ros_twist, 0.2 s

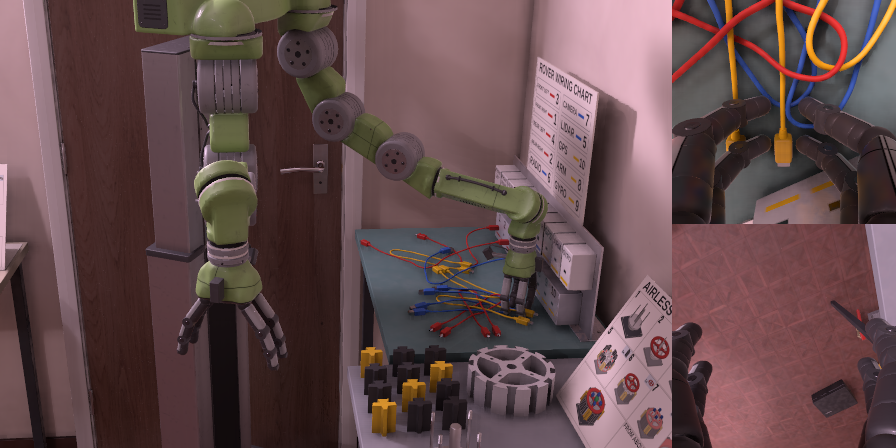R 296 -618 265, 0 0 -100, 100 7 0, 126, tips 18 -74 147, 18 74 147, -18 74 147, -18 -74 147. L 615 185 15, 1 0 -100, 15 99 0, 21, tips 18 19 146, 18 -19 146, -18 -19 146, -18 19 146. Base. Camera 847 -1629 918, -33 87 -37, 93 36 1

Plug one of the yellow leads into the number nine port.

right_twist: {linear: {x: 0.000, y: 0.000, z: 0.000}, angular: {x: 0.00, y: 0.00, z: 0.00}}
right_gripper: {position: 0.126}
right_thumb: {thumb_x: 0.000, thumb_y: 0.000, thumb_z: 0.000}
right_index: {index_x: 0.000, index_y: 0.000, index_z: 0.000}
right_middle: {middle_x: 0.000, middle_y: 0.000, middle_z: 0.000}
right_ring: {ring_x: 0.000, ring_y: 0.000, ring_z: 0.000}
left_twist: {linear: {x: 0.000, y: 0.000, z: 0.000}, angular: {x: 0.00, y: 0.00, z: 0.00}}
left_gripper: {position: 0.021}
left_thumb: {thumb_x: 0.000, thumb_y: -0.011, thumb_z: 0.000}
left_index: {index_x: 0.000, index_y: 0.007, index_z: -0.002}
left_middle: {middle_x: 0.000, middle_y: 0.008, middle_z: 0.000}
left_ring: {ring_x: 0.000, ring_y: -0.010, ring_z: 0.002}
cmd_vel: {linear: {x: 0.000, y: 0.000}, angular: {z: 0.00}}
